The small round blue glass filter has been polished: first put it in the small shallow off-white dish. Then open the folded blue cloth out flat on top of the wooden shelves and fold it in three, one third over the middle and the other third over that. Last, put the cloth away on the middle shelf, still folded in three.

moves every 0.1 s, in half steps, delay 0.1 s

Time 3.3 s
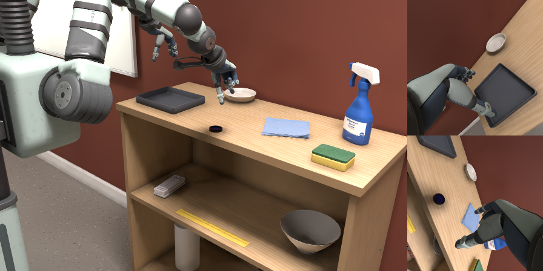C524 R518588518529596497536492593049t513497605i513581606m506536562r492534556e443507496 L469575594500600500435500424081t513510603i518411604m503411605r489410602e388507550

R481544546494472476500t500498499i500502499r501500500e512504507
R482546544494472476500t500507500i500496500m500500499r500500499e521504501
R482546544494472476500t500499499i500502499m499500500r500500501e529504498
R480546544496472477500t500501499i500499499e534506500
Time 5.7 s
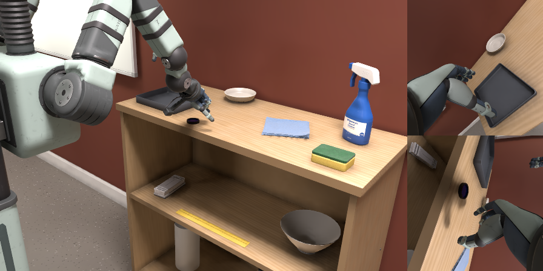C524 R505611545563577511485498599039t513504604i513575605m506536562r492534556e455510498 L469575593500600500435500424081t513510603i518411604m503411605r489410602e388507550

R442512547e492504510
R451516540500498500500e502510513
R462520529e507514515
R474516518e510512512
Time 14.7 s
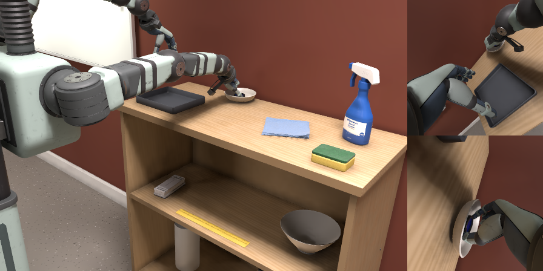C524 R535617615563575520474497596025t513513604i513563605m506537556r492535550e477567521 L469575594500600500435500424081t513510603i518411604m503411605r489410602e387507550

R496500494
R496504494
R497506497
R497506497
R495506496
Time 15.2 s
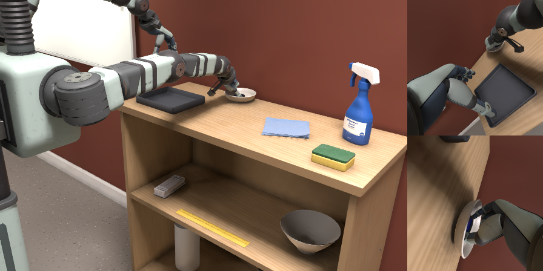C524 R535618615563575520474497596025t513513604i513563605m506537556r492535550e477568521 L469575594500600500435500424081t513510603i518411604m503411605r489410602e387507550

R496506494
R496506494
R496498494
hold
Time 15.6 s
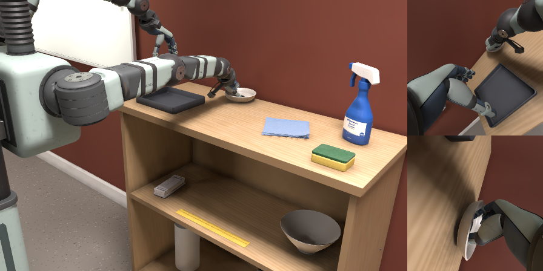C524 R535619615563575520474496596025t512513604i513563605m506537556r492535550e477570521 L469575594500600500435500424081t513510603i518411604m503411605r489410602e387507550

Rt503505500i500495500
hold
hold
hold
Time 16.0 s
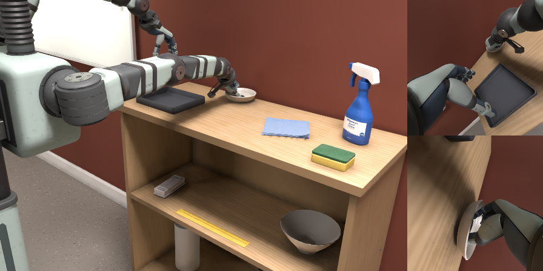C524 R535619615563575520474497596025t512513604i513563605m506537556r492535550e477569521 L469575594500600500435500424081t513510603i518411604m503411605r489410602e387507550

R496498494
Rt501504500i500496500
Rt500501500i500499500
Rt500499500i500501500
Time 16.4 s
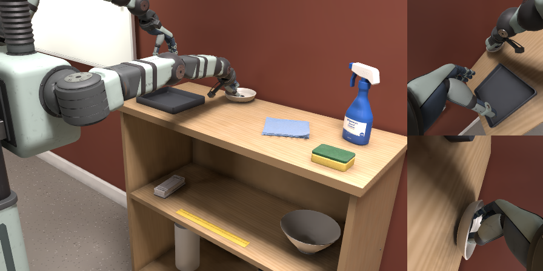C524 R535619615563575520474497596025t513513605i512564606m506537556r492535550e477569521 L469575594500600500435500424081t513510603i518411604m503411605r489410602e387507550

Rt500499500
Rt500499500
Rt500498500i500501500
Rt500496500i500503500
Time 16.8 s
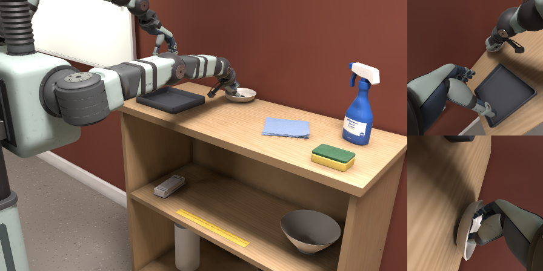C524 R535619615563575520474497596027t512512605i512565606m506537556r492535550e477569521 L469575594500600500435500424081t513510603i518411604m503411605r489410602e387507550

Rt500493500i500506500m500500502r500500501
Rt500493500m500499504r500499503
Rt501495500m500499504r500499504
Rm500500503
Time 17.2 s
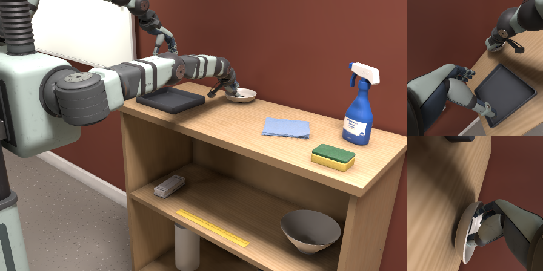C524 R535619615563575520474497596035t512506605i512570606m506537558r492534552e477569521 L469575594500600500435500424081t513510603i518411604m503411605r489410602e387507550

Rt501501500m500500502r500500502
Rt501506500i501496500
Rt501511499i501492499m500500497r500500498
Rt501511499i501491499m500500497
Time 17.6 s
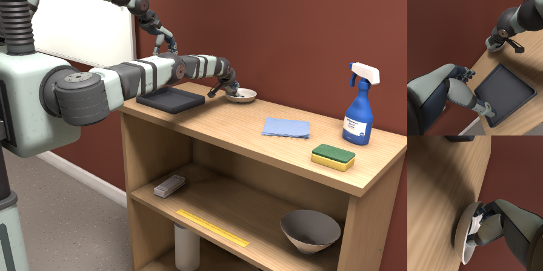C524 R535619615563575520474497596031t512508605i513568606m506537562r492534555e477569521 L469575594500600500435500424081t513510603i518411604m503411605r489410602e387507550

Rt500497500i499504500m500500502r500500501
Rt500494500i499507500
Rt500493500i499507500
R496496494t500496500i500503500
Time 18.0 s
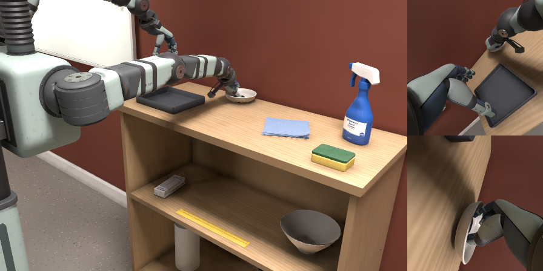C524 R535619615563575520474497596032t512509604i512570605m506536562r492534555e477569521 L469575594500600500435500424081t513510603i518411604m503411605r489410602e387507550

Rt500499500i501500500
hold
Rt500501500i500499500
hold
R496492494
R494484494
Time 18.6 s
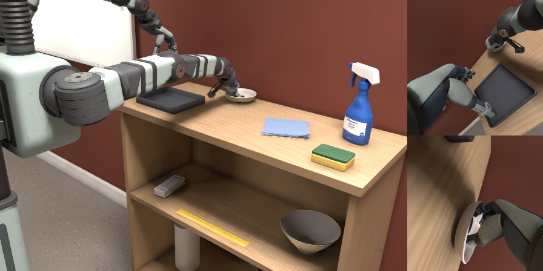C524 R535619615563575520474497596034t512507604i513571605m506537563r492534555e477568521 L469575594500600500435500424081t513510603i518411604m503411605r489410602e387507550

R495472492t500499500i500502500
R494462487499502502500
R499454474500506506500t500497500i500503500
R502452458500510513500
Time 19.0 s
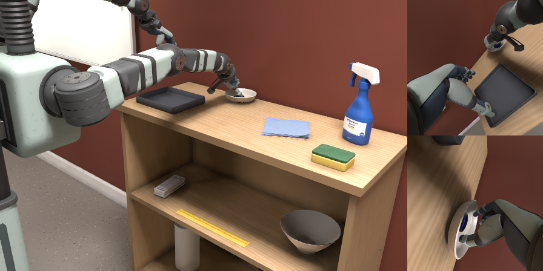C524 R535614614562576519474496597035t512507604i513572605m506537563r492534555e477561521 L469575594500600500435500424081t513510603i518411604m503411605r489410602e387507550

R507458439498516516500t500497500i500502500
R513468424498520523500t500497500i500503500
R516476414497524526500
R519480411498526529500t500497500i500503500
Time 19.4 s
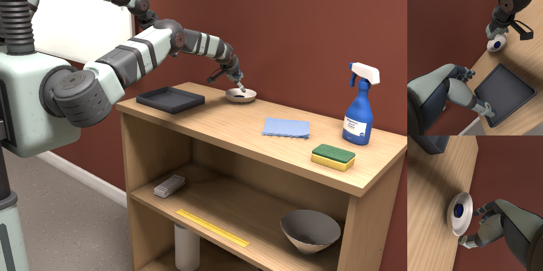C524 R536606602555582513485495599039t512504604i512575605m506537563r492534555e478544515 L469575594500600500435500424081t513510603i518411604m503411605r489410602e387507550

R523484408498526529500
R527490408498526529500
R533498408499528527500i500501500
R540506408501528526500
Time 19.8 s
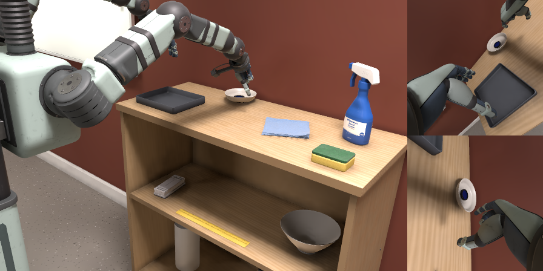C524 R541603583538592503505495600043t512501604i512577605m506537563r492534555e482534503 L469575594500600500435500424081t513510603i518411604m503411605r489410602e387507550

R544514409503528527500
R547520411506528525500
R551522412506528525500
R551524412506528525500
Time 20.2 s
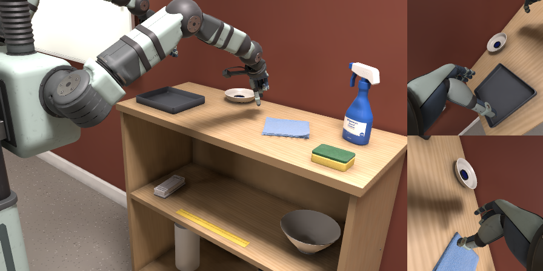C524 R550606564520598499526496596044t512501604i512578605m506537563r492534555e490532492 L469575593500600500435500424081t513510603i518411604m503411605r489410602e388507550

R546526419505526521500
R538528431504522518500
R526530452502516513500
R515530471502510507500
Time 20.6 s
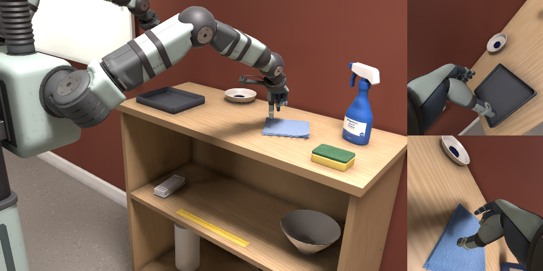C524 R559612548504600500544498590044t512501604i512578605m506537563r492534555e497536482 L469575593500600500435500424081t513510603i518411604m503411605r489410602e388507550

R505524485501506503500
R500518494
R498510499
hold
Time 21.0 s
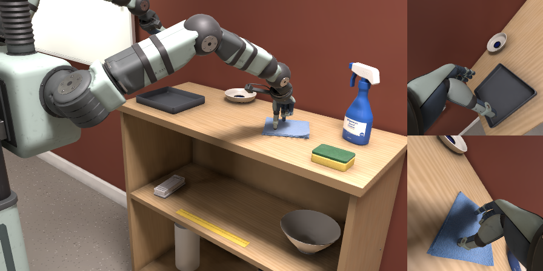C524 R562618544500600501549499587044t512501604i512578605m506537563r492534555e499539480 L469575594500600500435500424081t513510603i518411604m503411605r489410602e387507550

hold
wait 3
R497496503
hold
hold
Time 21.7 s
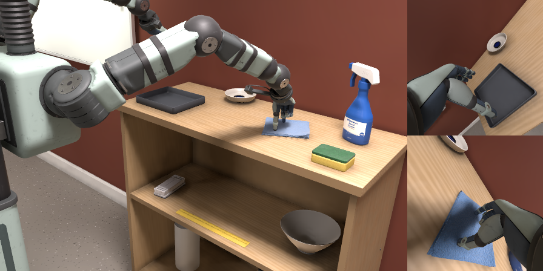C524 R562618544501600501549499587044t512501604i512578605m506537563r492534555e500540481 L469575593500600500435500424081t513510603i518411604m503411605r489410602e387507550

hold
R498500499
R498504499
R496506499
R496504499
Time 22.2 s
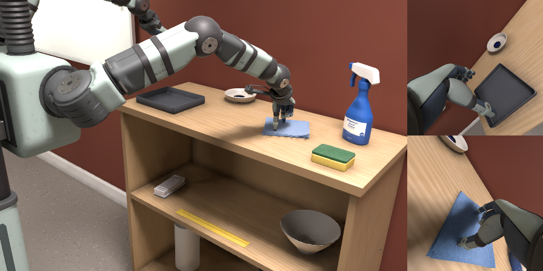C524 R562619544501600501549499587044t512501604i512578605m506537563r492534555e500540481 L469575593500600500435500424081t513510603i518411604m503411605r489410602e387507550

R494502500
R488502504
R478502509
R467502514t501500500
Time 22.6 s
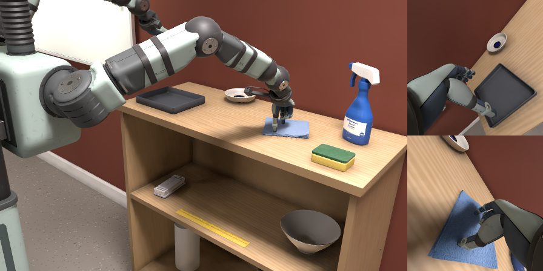C524 R561620545501600501549499587044t512501604i512578605m506537563r492534555e500540481 L469575593500600500435500424081t513510603i518411604m503411605r489410602e387507550

R457502518
R447502523
R442502526t502500501
R440502525t503500501
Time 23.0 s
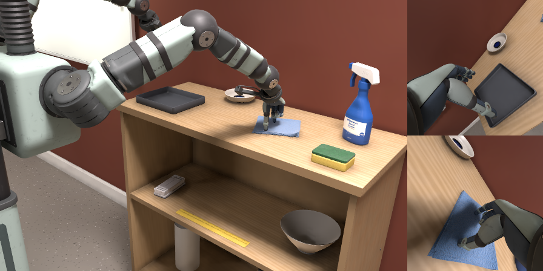C524 R554620548501600501549499587044t511500604i512578605m506537563r492534555e497536483 L469575593500600500435500424081t513510603i518411604m503411605r489410602e388507550

R440502525
R440502525
R440502525t502505501i501495501m500500499r500500499
R440502525t501510501i500491501m500500497r500500497
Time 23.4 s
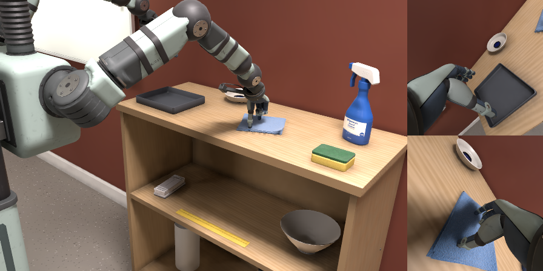C524 R542620553501600501549499587045t512499605i512578605m506537563r492534555e493531485 L469575593500600500435500424081t513510603i518411604m503411605r489410602e388507550

R440502525t501511500i500490500
R439504527500498500500m500500497r500500498
R442504526m500500497r500500498
R448502521t502505499i500496499r500500498
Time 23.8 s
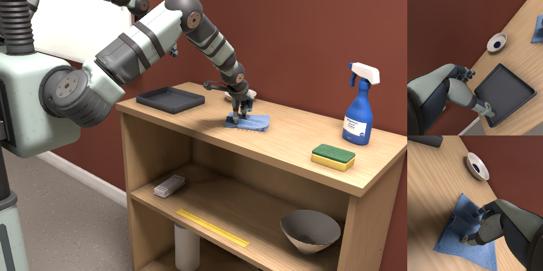C524 R531620559501600501549499587031t511508605i513568606m506537560r492534553e488528489 L469575593500600500435500424081t513510603i518411604m503411605r489410602e388507550

R458502517m500500497r500500498
R471502511t502503500i500497500r500501498
R480502508t502503500m500500499r500501500
Ri500498500m500500502r500500501
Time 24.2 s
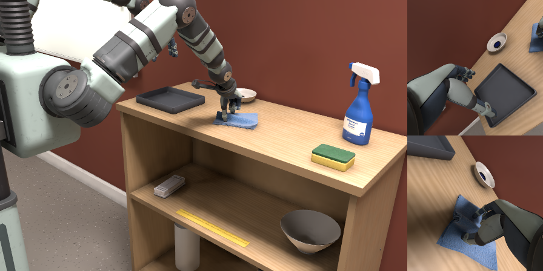C524 R523620562501600501548499588025t511513604i512565605m506537556r492534550e485526491 L469575594500600500435500424081t513510603i518411604m503411605r489410602e388507550

Rr500500502
Rm500500503r500500502
Rr500500502
Rm500500502
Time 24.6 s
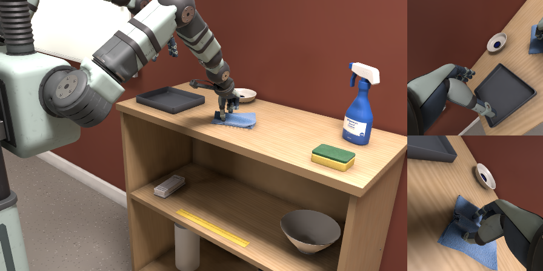C524 R522620563501600501548499588023t512515604i512563605m506537559r492535552e485525492 L469575593500600500435500424081t513510603i518411604m503411605r489410602e388507550

Rt501499500i500501500m500500502r500499502
Rt501498500i500503500m500500502r500499502
Rt501497500i500504500m500500502r500500502
Rt501497501
Rr500500501
Rt502495501i501503500
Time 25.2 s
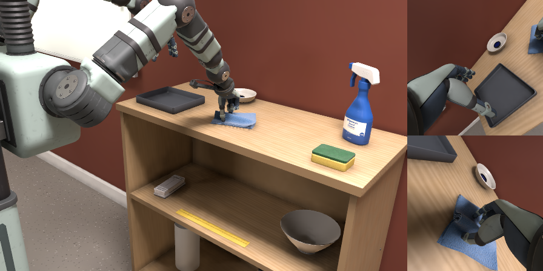C524 R522620563501600501548499588026t511513604i512567605m506537562r492534555e485525492 L469575593500600500435500424081t513510603i518411604m503411605r489410602e388507550

Rt502493500i500504500
Rt502493500i500503500
Rt502494500i500501500
R497500497t501494500i500502500
Rt501493500i500503500
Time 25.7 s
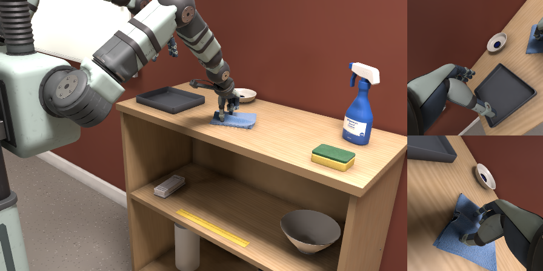C524 R522620563501600501548499588033t513508604i513570605m506537562r492534556e485525492 L469575593500600500435500424081t513510603i518411604m503411605r489410602e388507550

R499502497
hold
Rt500495499i500503500
Ri500503500
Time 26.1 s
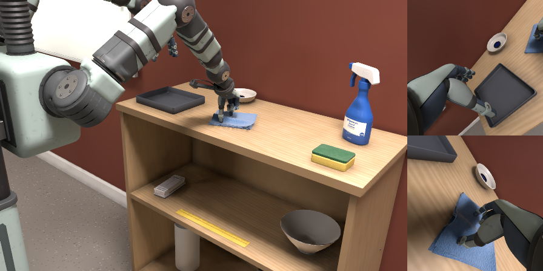C524 R522620563501600501548499588040t514502605i513573605m506537562r492534556e485525492 L469575593500600500435500424081t513510603i518411604m503411605r489410602e388507550

Rt499495499i500504500
Rt499495500i500505500
hold
R498502499t500498500i500504500
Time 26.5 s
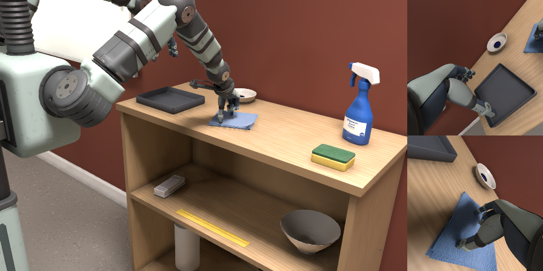C524 R522620563501600501548499588049t513496604i513579605m506537562r492534556e485525492 L469575593500600500435500424081t513510603i518411604m503411605r489410602e388507550

Rt500499500
Rt500501500
Rt500505501i500496501
Rt500512501i500489501m500500498r500500498
R498502499500500500500t500519501i501482501m500500497
Rt500520501i501483500r500500497
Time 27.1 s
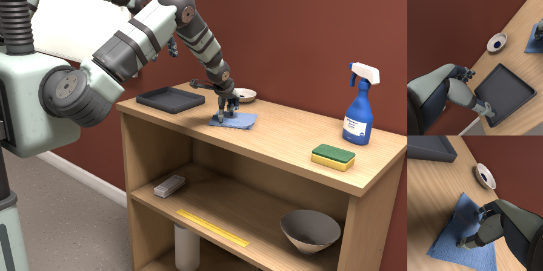C524 R522620563500600501548499588042t513501605i512574606m506537561r492534555e485525492 L469575593500600500435500424081t513510603i518411604m503411605r489410602e388507550

Rt501512500i501491499m500500497
Rt501512498i501491498r500500498
Rt501508498i500496498m500500497r500500498
Ri500497499r500500498
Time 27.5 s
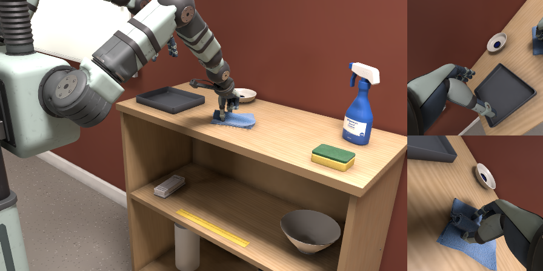C524 R522620563500600500548499588020t513516604i514559605m506537558r492534552e485525492 L469575593500600500435500424081t513510603i518411604m503411605r489410602e388507550

Rt500503500m500500498r500501498
Rt500501500i500500501
R498498499t500499501i499503501m500500501r500501500
R498494499t500494501i499506501m500500504r500500503
R497482497500506500500t500496500m500500505r500499505
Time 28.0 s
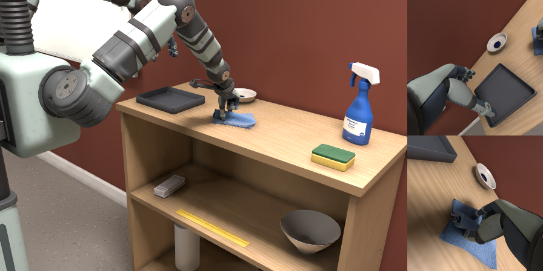C524 R522620563500600500548499588018t513518604i513560605m506537556r492535550e485525492 L469575593500600500435500424081t513510603i518411604m503411605r489410602e388507550

R493468495500512500500t500497500i500504500m500500505
R488458491501520498500r500500503
R487458489501530498500t500501500
R489466490500536500500t500497500i500502500r500500501
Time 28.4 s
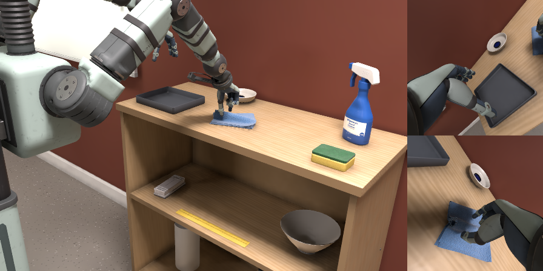C524 R521613561501600501557499582024t513514604i513565605m506536562r492534555e482521490 L469575593500600500435500424081t513510603i518411604m503411605r489410602e388507550

R490480492500536500500t500499500
R492494493500536500500t500496500i500503500
R492500493500538500500t500499500i500501500
R492500493500538500500t500497500i500503500
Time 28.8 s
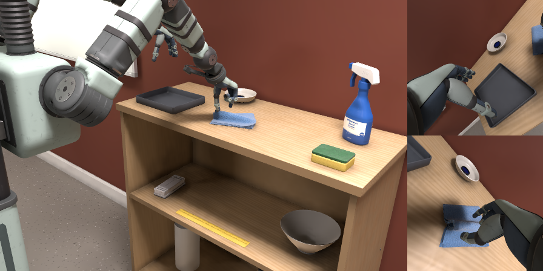C524 R519610560501600501577499564028t513512604i513567605m506537562r492534556e476517492 L469575594500600500435500424081t513510603i518411604m503411605r489410602e388507550

R493500491500538500500t500499500i500499500
R492500493500536500500i500500499
R492502493500536500500t500501500i500499500
R492502493500538500500i500499500
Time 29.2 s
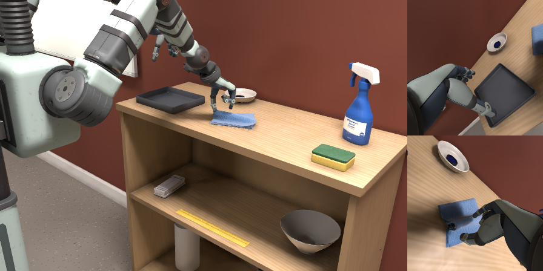C524 R518610558501600501591499541029t512511604i513567605m506537562r492534556e471517497 L469575593500600500435500424081t513510603i518411604m503411605r489410602e388507550

R493502491500538500500t500507500i500493500r500500499
R493502491500538500500t500502500i500498500r500499500
R492500493500536500500t500503500i500497500r500499500
R492500493500536500500t501511498i501489498m500500499r500500499
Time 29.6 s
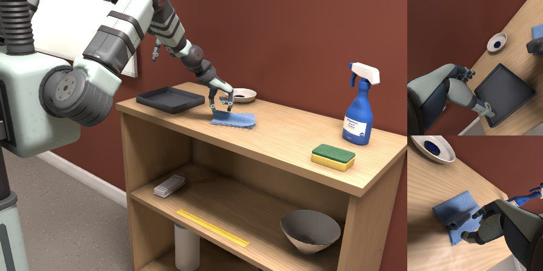C524 R517611557501600501599499515023t513514604i513564605m506537562r492533555e467519503 L469575594500600500435500424081t513510603i518411604m503411605r489410602e388507550

R493502491500534500500t500501500i500499500m500500501r500501500
R495502492500528500500t500504500i500496500m499500500
R495500496500520500500t499496501i499505501m500500501
R497500497500512500500t500497500
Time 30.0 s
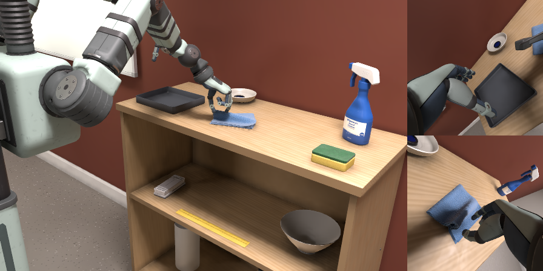C524 R516611556501600501600499493016t513519604i513559605m505536562r492534555e465522507 L469575594500600500435500424081t513510603i518411604m503411605r489410602e388507550

Rt500497500
Ri500501500
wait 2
R496498499
R497500497
R499508496498504499500
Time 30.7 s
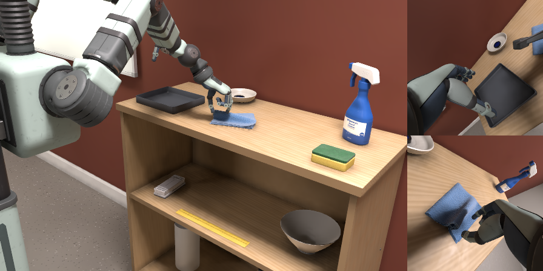C524 R516612555501600500599499489021t513516604i513562605m506536563r492534555e464522508 L469575594500600500435500424081t513510603i518411604m503411605r489410602e388507550

R500516494497506501500
R500526494499506502500
R501530492500506500500
R500526494
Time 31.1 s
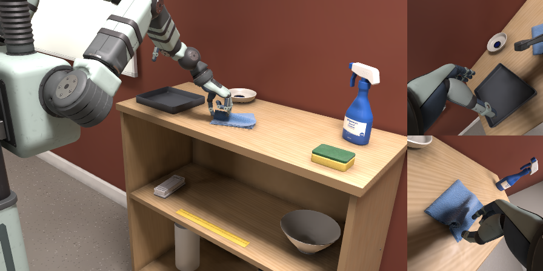C524 R516615555500600499599500486021t513516604i513562605m506536563r492534555e465524510 L469575594500600500435500424081t513510603i518411604m503411605r489410602e388507550

R499516497
hold
hold
hold
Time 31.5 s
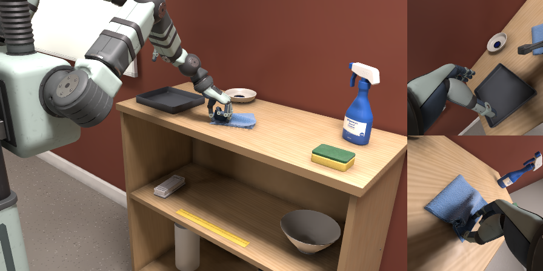C524 R516619554501600499599499485021t513516604i513562605m506536563r492534555e466527511 L469575594500600500435500424081t513510603i518411604m503411605r489410602e388507550

hold
hold
R501500498
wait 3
R499500497
R499502497
R498504495500498500500
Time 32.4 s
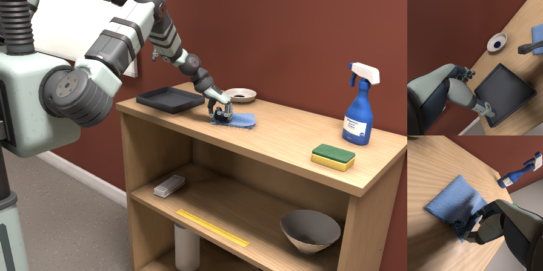C524 R516619554501600499599499485021t513516604i513562605m506536563r492534555e466527511 L469575594500600500435500424081t513510603i518411604m503411605r489410602e388507550

R495504490500494500500
R494502481500486500500i500501500
R491502473500480500500
R490504469500478500500t499500501
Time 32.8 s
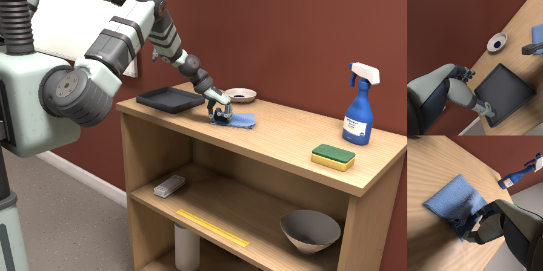C524 R516619552501600500599499489021t513516604i513562605m506536563r492534555e467525509 L469575594500600500435500424081t513510603i518411604m503411605r489410602e388507550

R490504469500478500500
R491502471500480500500
R492504476500484500500t498499500
R495504485500490500500
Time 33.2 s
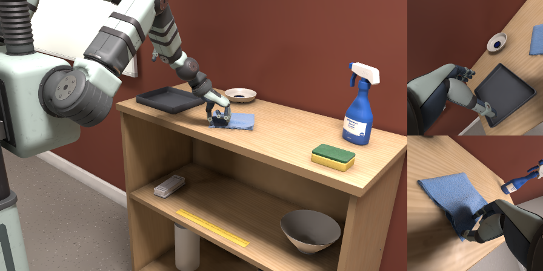C524 R514619547501600500600499504020t514517605i513563605m506536563r492534555e469520503 L469575593500600500435500424081t513510603i518411604m503411605r489410602e388507550

R496504492t498498500
hold
Rt498498500
Rt498500500
Rt499502500i500499500
Rt500506499i501494499m500500499r500500499
Rt500510498i501491499m500500497r500500497
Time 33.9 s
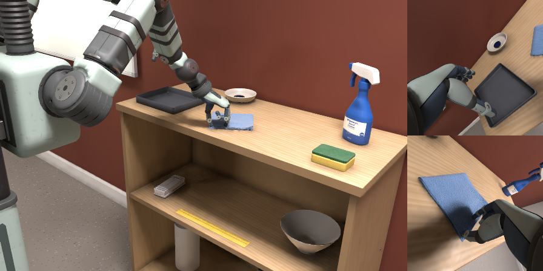C524 R514619545501600501600499508020t513517605i513563605m506536563r492534555e469519501 L469575594500600500435500424081t513510603i518411604m503411605r489410602e388507550

Ri501492499
Rt500507499i500494499m500500497r500500498
Rt500505499i500496499m500500497r500500498
R496502499r500500498
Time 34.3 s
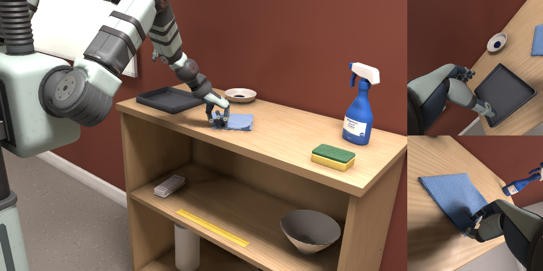C524 R514619545501600500600499508007t513526603i514554604m506536559r492534553e469519501 L469575594500600500435500424081t513510603i518411604m503411605r489410602e388507550

R496504499t500501500i500499500m500500497r500500498
Rt500499501i500501501r500501498
Rt500498501i500502501m500500499r500501499
Rm500500501r500500501
Rm500500502
Rt500497501i499502501r500499502
Rt500496501i499503501m499500506r500499505
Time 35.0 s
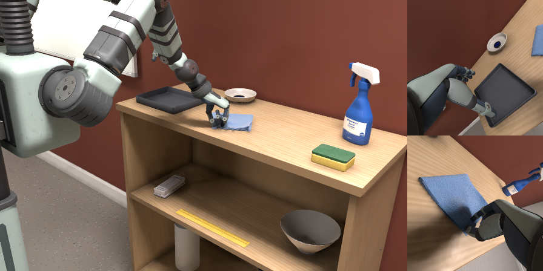C524 R514619545501600500600499508005t513528603i514553604m506537556r492535550e469519501 L469575594500600500435500424081t513510603i518411604m503411605r489410602e388507550

hold
Rt500501500i500498499m500500503r500500502
Rt501506499i501493498m500500498r500500498
hold
